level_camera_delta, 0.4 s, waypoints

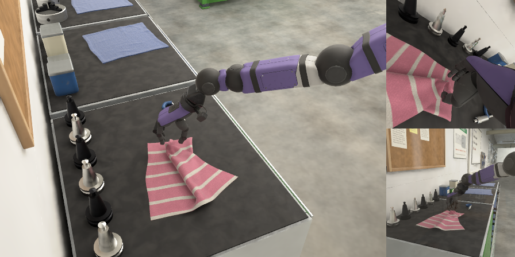R -77 735 822, 0 100 0, -100 0 3, 41, tips 15 19 122, 21 76 123, 4 76 123, -13 76 120, -28 78 107. Base. Camera 1738, -1 64 77, 100 1 0

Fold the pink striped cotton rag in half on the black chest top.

R544476467499496500501t500500500i500500500m500500500r500500500l500500500
